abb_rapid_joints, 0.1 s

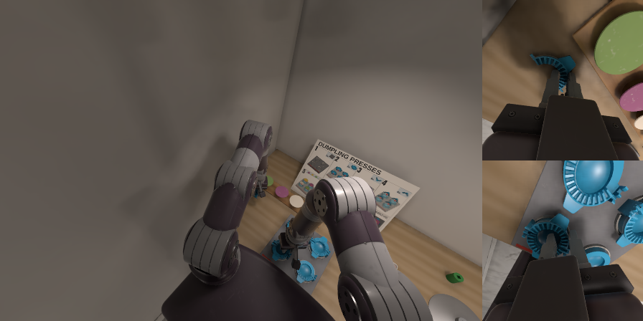R joints -45 56 11 110 2 3 1, 303 55 56, 0 0 -100, 68 -74 0, 26. L joints 19 72 -2 96 -1 14 21, 448 327 15, 0 0 -100, 63 -77 0, 17. Torso joints 803. Base. Camera 2 53 876, 50 42 -76, 65 -76 0
T_ROB_R: MoveAbsJ [-45.1,55.5,10.9,110.1,2.0,3.2,0.6], vmax, fine, tool0;
T_ROB_R: g_MoveTo 25.8;
T_ROB_L: MoveAbsJ [19.3,72.4,-1.7,95.7,-1.3,13.5,21.3], vmax, fine, tool0;
T_ROB_L: g_MoveTo 16.8;
Set_torso [803.2];
Set_base [0.0,0.0,0.0];

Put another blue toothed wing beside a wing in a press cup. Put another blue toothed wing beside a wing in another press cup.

T_ROB_R: MoveAbsJ [-45.0,57.2,7.1,112.5,1.9,2.8,0.5], vmax, fine, tool0;
T_ROB_L: MoveAbsJ [19.2,69.9,2.5,93.5,-1.2,14.1,21.3], vmax, fine, tool0;
T_ROB_L: g_MoveTo 7.9;
Set_torso [808.2];
Set_base [-0.1,0.2,0.0];
